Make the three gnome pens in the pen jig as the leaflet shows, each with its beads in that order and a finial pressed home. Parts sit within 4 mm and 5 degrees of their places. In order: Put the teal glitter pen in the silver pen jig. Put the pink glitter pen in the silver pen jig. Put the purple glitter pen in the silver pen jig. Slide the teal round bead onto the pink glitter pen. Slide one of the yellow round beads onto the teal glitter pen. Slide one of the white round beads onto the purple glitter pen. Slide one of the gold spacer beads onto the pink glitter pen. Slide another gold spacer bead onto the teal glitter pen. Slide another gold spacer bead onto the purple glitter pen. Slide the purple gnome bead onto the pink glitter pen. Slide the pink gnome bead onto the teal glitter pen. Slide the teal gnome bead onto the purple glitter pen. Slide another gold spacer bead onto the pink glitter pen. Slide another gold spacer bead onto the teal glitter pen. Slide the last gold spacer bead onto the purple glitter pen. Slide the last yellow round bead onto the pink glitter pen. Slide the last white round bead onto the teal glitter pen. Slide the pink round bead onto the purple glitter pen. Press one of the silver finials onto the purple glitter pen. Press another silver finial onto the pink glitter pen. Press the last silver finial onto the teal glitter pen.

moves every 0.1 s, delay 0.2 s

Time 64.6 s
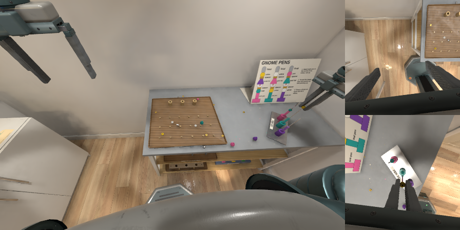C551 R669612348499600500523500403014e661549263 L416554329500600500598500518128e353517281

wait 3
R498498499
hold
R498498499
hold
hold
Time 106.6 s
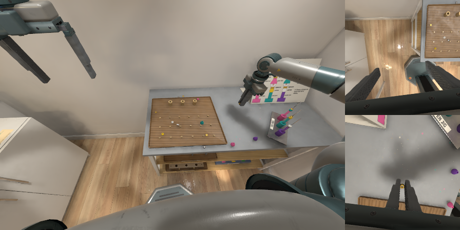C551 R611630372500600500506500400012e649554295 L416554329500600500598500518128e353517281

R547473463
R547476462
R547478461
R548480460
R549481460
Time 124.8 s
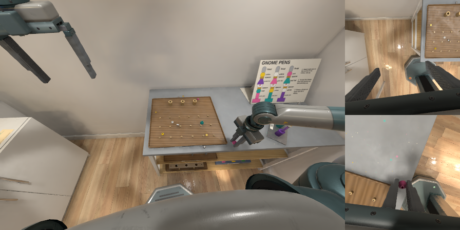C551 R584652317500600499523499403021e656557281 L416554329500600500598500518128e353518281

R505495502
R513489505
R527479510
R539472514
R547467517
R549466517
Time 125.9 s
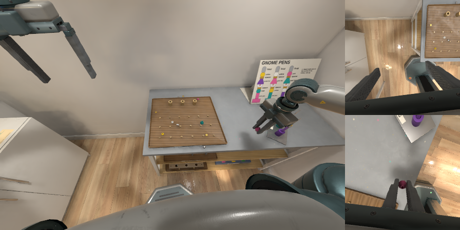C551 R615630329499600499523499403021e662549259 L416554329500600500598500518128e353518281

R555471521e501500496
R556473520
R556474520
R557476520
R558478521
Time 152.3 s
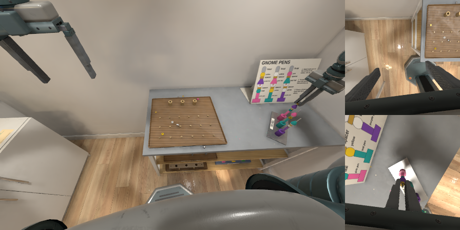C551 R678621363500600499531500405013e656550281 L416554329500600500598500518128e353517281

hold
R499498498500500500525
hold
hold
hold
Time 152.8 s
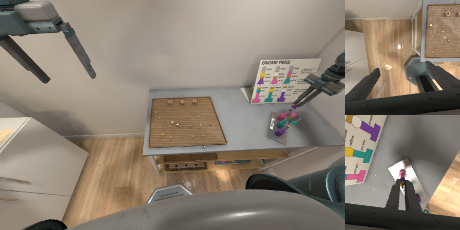C551 R678622363500600500531500405036e656551280 L416554329500600500598500518128e353517281

R498498499
R491497497
R482497496
R467498501500498500500
R453500508500495500500
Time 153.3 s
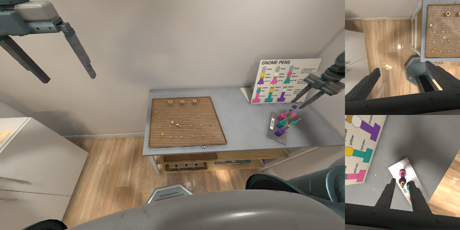C551 R675622362500600500531500405038e656550279 L416554329500600500598500518128e353517281

R444503515500493500500
R440504519500493500500
R439504521500492500500
R438503522500492501500
R438502522500492501500
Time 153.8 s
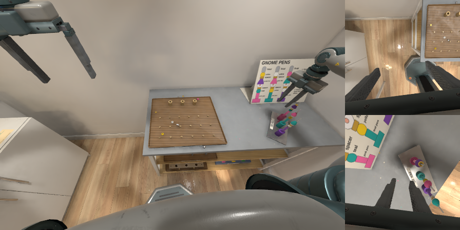C551 R652623369501600499540499408038e655551284 L416554329500600500598500518128e353517281

R438503523500492501486e484501534
R437504523501492500500e481500537
R438506523501492500500
R439508522500492501500
R440509522500492501500
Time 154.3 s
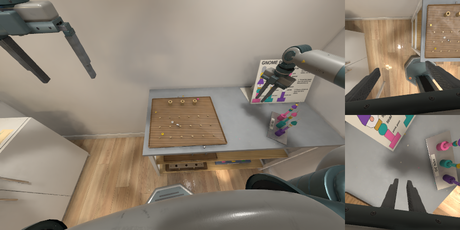C551 R627625379501600500551499414024e648552298 L416554329500600500598500518128e353517281

R440510522500492501500
R440511523501492500500
R439512523501492500500
R438513524501492500500e463506539
R439515524500492500500e459507539
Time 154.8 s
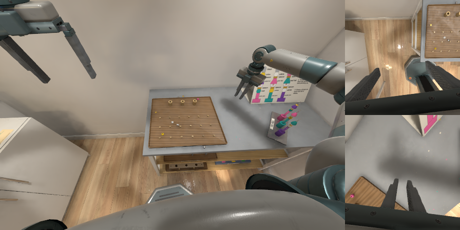C551 R600630390500600500561500421024e635555315 L416554329500600500598500518128e353517281

R439516524500492500500e456508538
R440516523500493500500
R441516522501493500500
R442516522501492500500
R441516522501492500500
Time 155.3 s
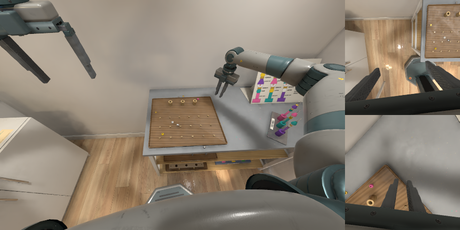C551 R572638401500600499570499429024e616558332 L416554329500600500598500518128e353517280

R440516521501492500500
R440516521501492500500
R441517522501492501500
R442517522501493501500
R444517521501493500500
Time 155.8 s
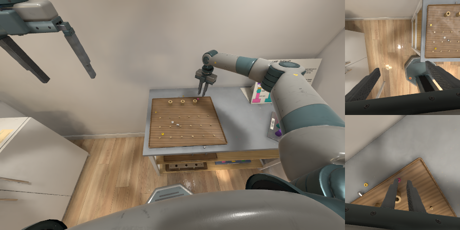C551 R546646411500600499579499438024e591564344 L416554329500600500598500518128e353517280

R447516520501493500500
R457512516501494500500
R471508511501496500500
R486504505
R495501501
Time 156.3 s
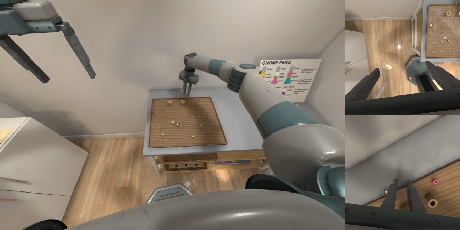C551 R523653421500600499585499447024e564569349 L416554329500600500598500518128e354517280

hold
hold
hold
hold
hold
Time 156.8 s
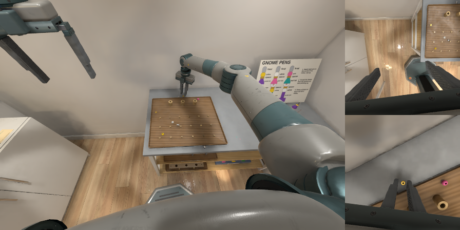C551 R520654422500600500585500448024e562569349 L416554329500600500598500518128e353517280

R502499498
R503499498
hold
hold
hold
R501504498
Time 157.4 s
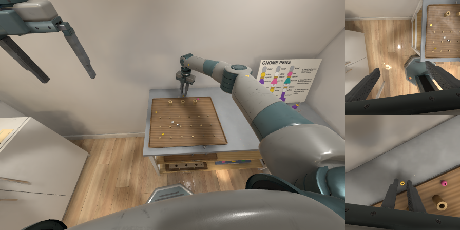C551 R520654422500600500585500447024e562569349 L416554329500600500598500518128e353517280

R502508498
R502511498
R501509499
hold
hold
hold
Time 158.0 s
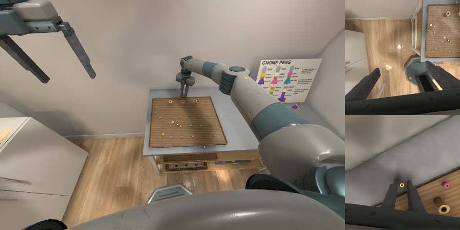C551 R521658422500600500585500448024e561572349 L416554329500600500598500518128e353517280

R501499498500500500486
hold
hold
hold
R501496499
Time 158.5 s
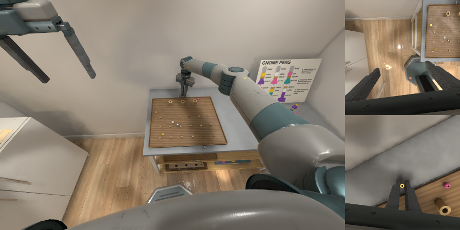C551 R521658422500600500585500448013e561572349 L416554329500600500598500518128e353517280

R502491499
R502486499
R502484499
R501486499
hold
hold
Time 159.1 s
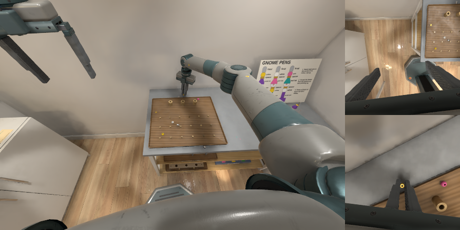C551 R521653422500600500585500448013e563569349 L416554329500600500598500518128e353517280

hold
R507497495500501500500
R517494491500502500500
R533489484501505500500
R545485478500507500500
R553482473500508501500
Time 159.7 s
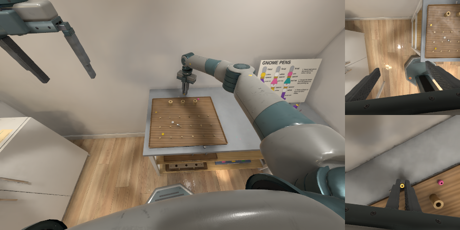C551 R525652420501600500584499446013e572567348 L416554329500600500598500518128e354517280

R555481470499508501500
R557482468499508501500
R558483468499509500500
R558483469499509500500e555487474
R558483470499509500500
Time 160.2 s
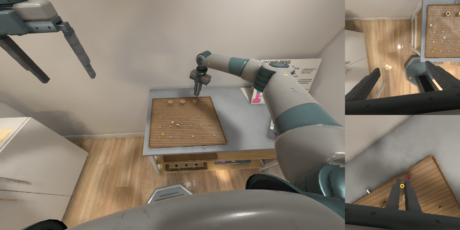C551 R548644408500600501577500436013e602562340 L416554329500600500598500518128e353517280

R558483470499509500500
R558484469499509500500
R558482469499508500500
R558481470499508500500
R557481471499509500500
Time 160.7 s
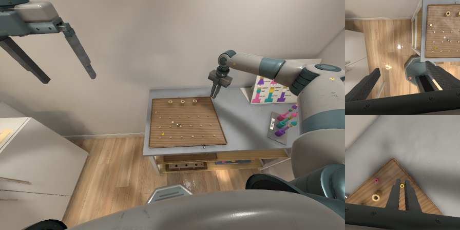C551 R574638395500600501567500426013e626557324 L416554329500600500598500518128e353517280

R557482471499509500500
R557483473500509500500
R557484473500508500500
R557484473499508499500
R557483473499508499500
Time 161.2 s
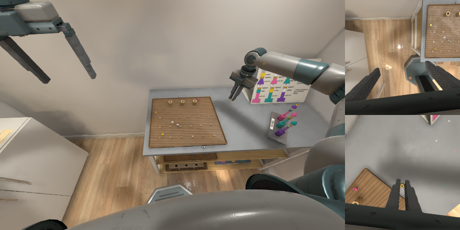C551 R600630383500600500557501418013e643554306 L416554329500600500598500518128e353517280

R556483472500509500500
R555484470500509500500
R554484470500509500500
R554482470500509499500
R555481471499508499500
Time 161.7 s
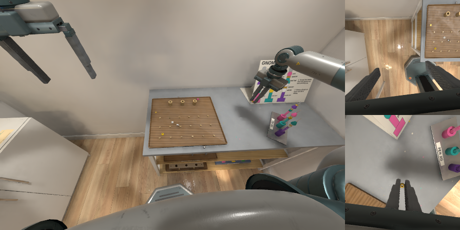C551 R626623370500600500545500411013e653551287 L416554329500600500598500518128e353517281

R556481472499508500500
R556481472500509500500
R555482471500509500500
R554483470500508499500
R551485472500508499500
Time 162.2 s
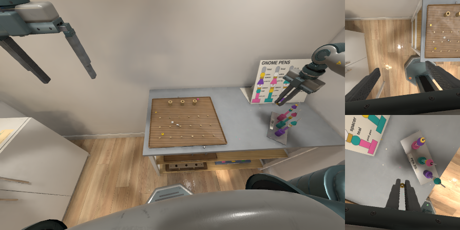C551 R651615358499600500532500405013e659550271 L416554329500600500598500518128e353517281

R538494479500506499500
R523503487
R510505494
hold
hold
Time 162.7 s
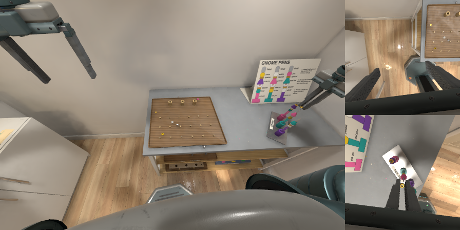C551 R669613349499600500524500403013e660549264 L416554329500600500598500518128e353518281

R499499499
hold
hold
R499499499500501500500
hold
R499500499e501503503
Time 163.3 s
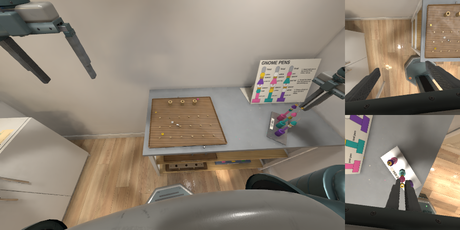C551 R670613348500600500524500403013e661549264 L416554329500600500598500518128e353517281

R499502499e501503503
R500504499e499503503
R500505499e499501503
R499508499e500501503
R499511499e500501502
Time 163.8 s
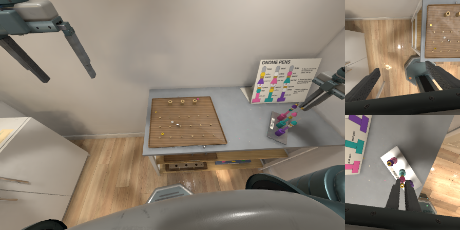C551 R670614348500600500523500403013e661549264 L416554329500600500598500518128e353517281

R500515499e500501502
R500515498e500501502
R500512498e500501502
R499507498e500501502
Re500500502
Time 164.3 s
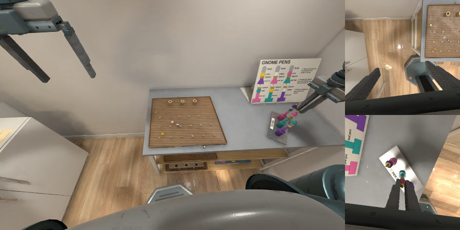C551 R670620348500600500523500403012e661549264 L416554329500600500598500518128e353517281

hold
hold
R500499499
hold
R500499499500500500526
hold
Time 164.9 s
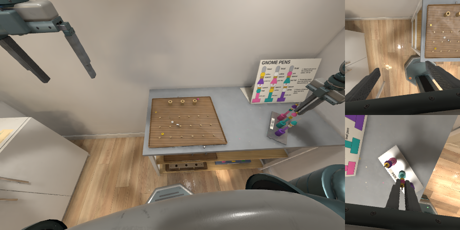C551 R670622348500600500523500403012e661549264 L416554329500600500598500518128e353517281

hold
hold
R494497498
R487496496
R473496497
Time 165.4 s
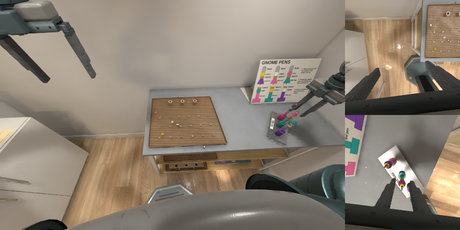C551 R670622348500600500523500403038e661549264 L416554329500600500598500518128e353517281

R457499500
R442503504500499500500
R434508507
R432510509
R433511510500499501500
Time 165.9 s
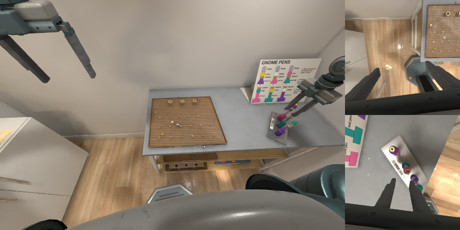C551 R653622349501600500523500403038e660549265 L416554329500600500598500518128e353517281

R434511509
R433511508500499501500e492504533
R432510508e488502537 Le500499500
R432509508500499500500
R434509509500499500486
